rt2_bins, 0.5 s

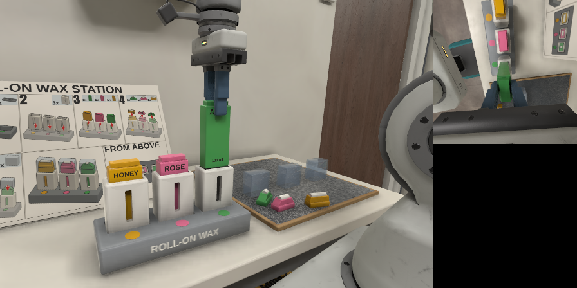R 391 15 228, 0 0 -100, 99 -15 0, 23. Camera 27 303 261, 76 -61 -21, -62 -78 3

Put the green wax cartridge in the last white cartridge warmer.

0 128 127 118 128 128 128 255
